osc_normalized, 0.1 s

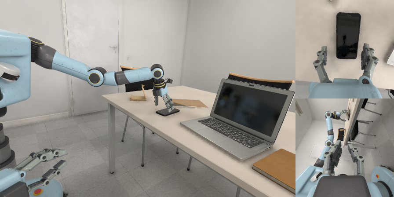R 500 -199 69, 29 96 -3, 19 -9 -98, 20. L 749 384 35, 22 27 -94, 77 -64 0, 94. Camera 757 -522 341, -11 96 -27, 99 13 5

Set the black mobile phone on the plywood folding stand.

[0.000, 0.000, 0.000, 0.000, 0.000, 0.000, 0.62, 0.019, 0.010, -0.034, 0.000, 0.000, 0.000, -0.81]
